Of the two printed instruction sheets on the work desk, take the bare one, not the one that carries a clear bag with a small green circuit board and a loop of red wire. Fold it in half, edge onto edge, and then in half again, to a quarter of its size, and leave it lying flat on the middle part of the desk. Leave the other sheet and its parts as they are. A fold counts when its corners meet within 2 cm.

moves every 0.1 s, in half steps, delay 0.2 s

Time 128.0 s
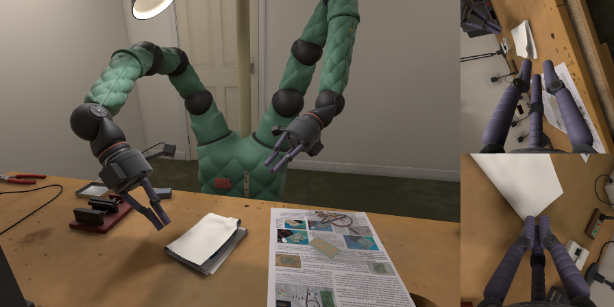C521 R463575353557574463562433460007e436502458 L523569396429553454517576562019e584463469

R515536488 Le497506501
R512528491
R510524495
R510522495
R510520497
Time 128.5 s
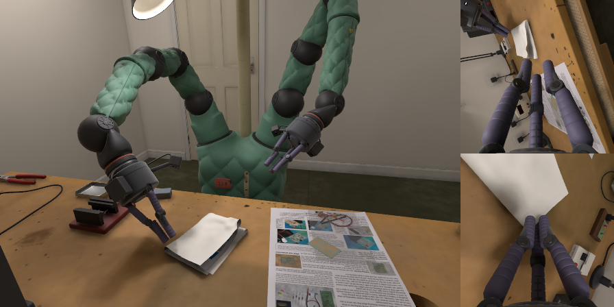C521 R465582350556574462561433458007e438506455 L523569396429553454517576562019e584463469

R508518496
R505514498
hold
hold
R499496502
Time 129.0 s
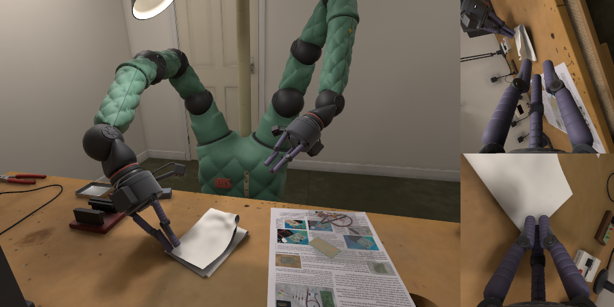C521 R467586349555574462561433458007e438508454 L523569397429553454517576562019e584463470

R499488502
R499474502
R501460503
R501450503
R500448506
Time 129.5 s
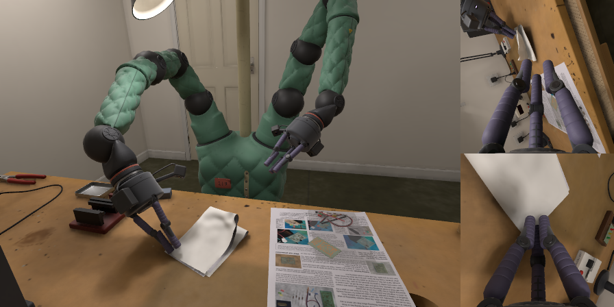C521 R467586349555574462561433458007e439508454 L523569396429553454517576562019e584463470

R496452518
R492460533
R491468550
R490472558
R492480546
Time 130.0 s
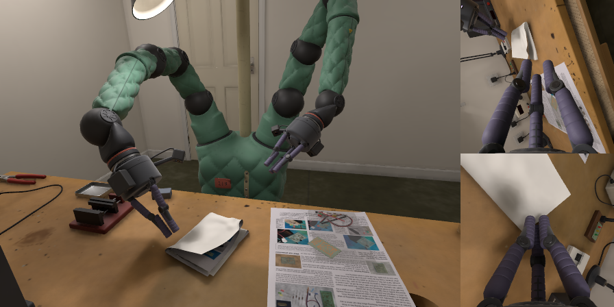C521 R467577351555574462561433458007e438503457 L523569396429553454517576562019e584463470

R496488528500500500500
R498494512
hold
hold
hold
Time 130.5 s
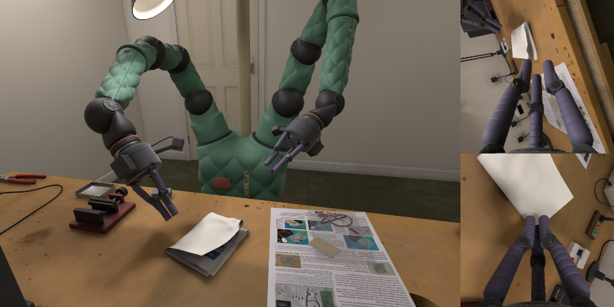C521 R466574358555574461561432458007e437498464 L523569397429553454517576562019e584463470

hold
R501512485
R502526471500502500500
R501538460
R501542460 L499498502
R501538473
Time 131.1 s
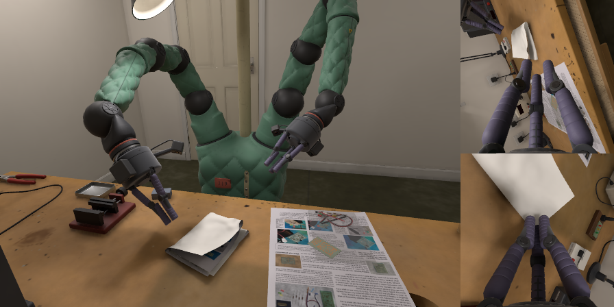C521 R466576356555574461561433458007e437499462 L523569397429553454517576562019e584463470

R500536487498502499500
R499532496
R500526500
R499522502
R499518502
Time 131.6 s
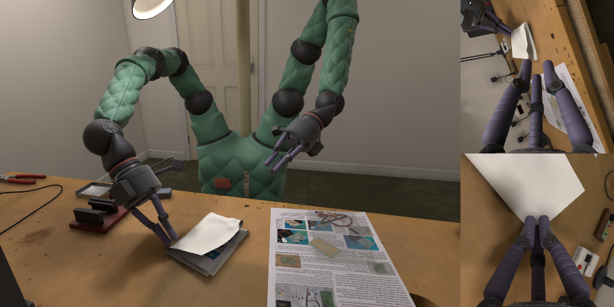C521 R466584351555574461560432458007e438505456 L523569397429553454517576562019e584463470

R499514502
hold
hold
hold
R499494504
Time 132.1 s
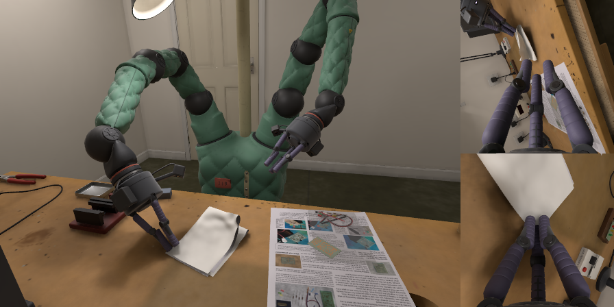C521 R466587351555573460560432458007e438507455 L523569397429553454517576562019e584463470

R499482504
R499470504
R501460504
R501452509
R502450518
R504452531
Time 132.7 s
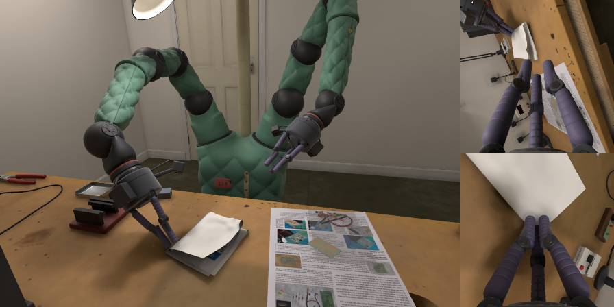C521 R466584351555574460560432458007e438505456 L523569397429553454517576562019e584463470

R508460543
R508472539
hold
hold
hold
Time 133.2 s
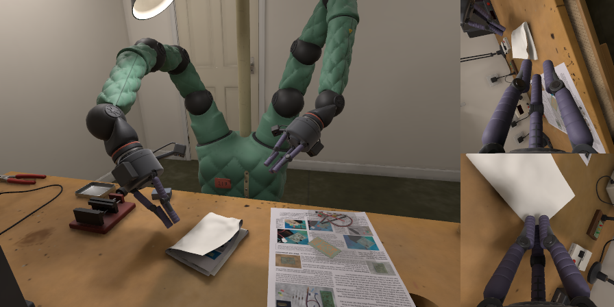C521 R467576356555574460560432458007e438499462 L523569397429553454517576562019e584463470

hold
hold
hold
R537490498500498500500
R574488494
R611490492e548502483
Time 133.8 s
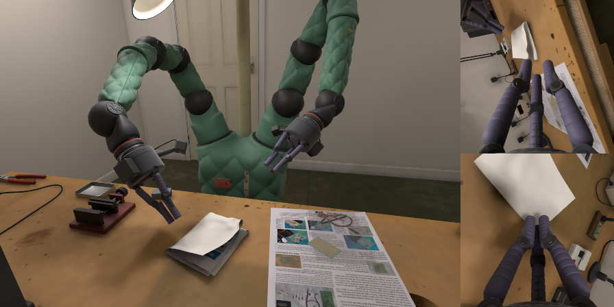C521 R467575358555574460560432458007e438498463 L523569397429553454517576562019e584463470

R627498494500498500500e556506486
R624508497
R613518497
R581538499
R547552498
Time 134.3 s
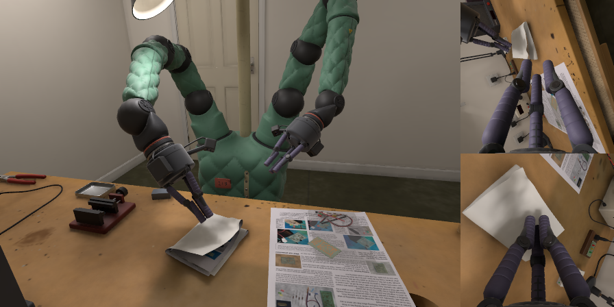C521 R483575356555574461561433458007e446498461 L523569397429553454517576562019e584463470

R522556499
R508548501
R502530501
R500516500
R499498502
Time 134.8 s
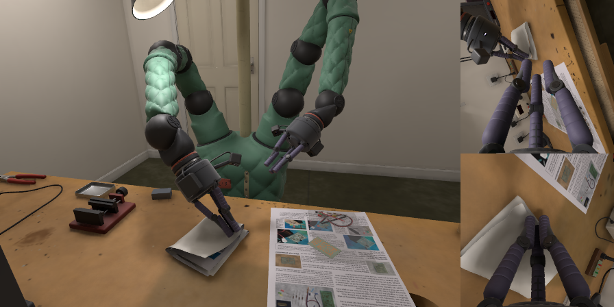C521 R496584355555574462561433458007e450502458 L523569397429553454517576562019e584463470

R499480504
R498454506
R499432510
R508438524
R521462537
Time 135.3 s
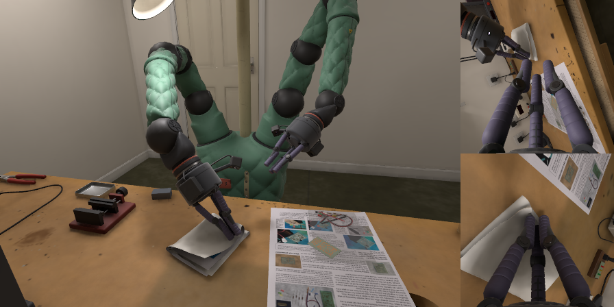C521 R496584356556574461561432458007e450502458 L523569397429553454517576562019e584463470

R524504534
R520536522
R512550508
R508550503
R502534501
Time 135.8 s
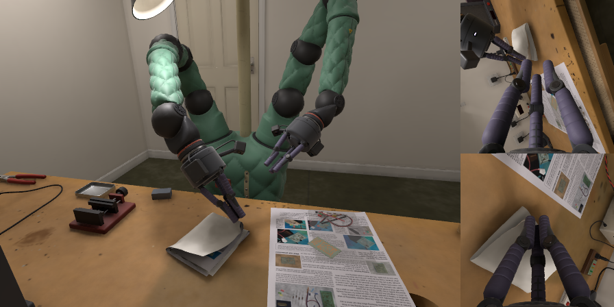C521 R499579360555574461561432458007e451497462 L523569397429553454517576562019e584463470

R501520503
R499502502
R499486504
R494458504
R489436507
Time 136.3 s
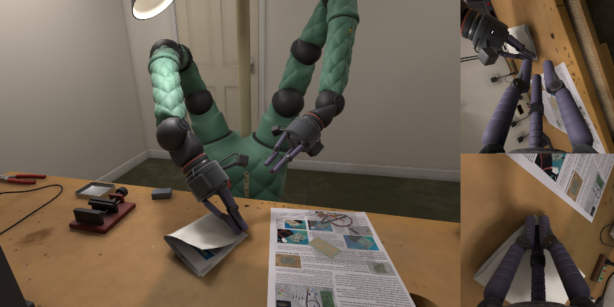C521 R500586360556574461561432458007e451501460 L523569397429553454517576562019e584463470

R476438513
R468460518
R471502515
R482536509
R494552504
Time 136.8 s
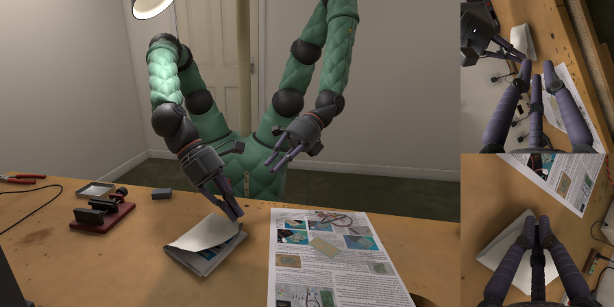C521 R498578361555574461561432458007e450496464 L523569397429553454517576562019e584463470

R502548501
R502532501
hold
R499498502
R497478503
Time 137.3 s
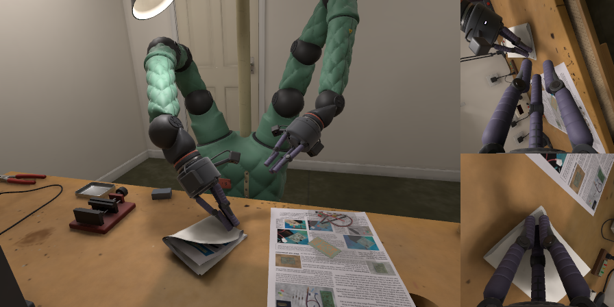C521 R496585362556574461561432458007e449499462 L523569396429553454517576562019e584463470

R495452502
R485430499
R464430487
R438440472e480498495
R415462453
